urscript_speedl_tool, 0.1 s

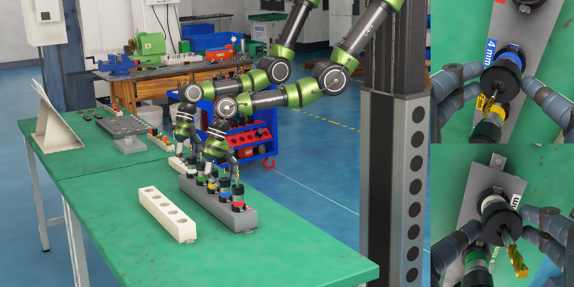R -128 652 1973, 14 98 16, 62 -21 76, 36, tips 0 -28 145, 12 25 147, -12 25 147. L -13 652 1730, 17 98 11, -81 21 -54, 37, tips 0 27 145, 12 -26 147, -12 -27 147. Base. Camera 781, -2 29 96, 100 6 0

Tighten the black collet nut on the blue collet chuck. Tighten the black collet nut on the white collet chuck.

speedl(in_tool([-0.006, 0.002, -0.004, 0.01, 0.46, -2.09]), a=5) # right
rq_move(170) # right
set_thumb([0.000, 0.000, 0.000]) # right
set_index([0.000, 0.000, 0.000]) # right
set_middle([0.000, 0.000, 0.000]) # right
speedl(in_tool([0.011, 0.000, -0.003, 0.03, -0.47, -2.12]), a=5) # left
rq_move(170) # left
set_thumb([0.000, 0.000, 0.000]) # left
set_index([0.000, 0.000, 0.000]) # left
set_middle([0.000, 0.000, 0.000]) # left
set_base([0.000, 0.000, 0.00])
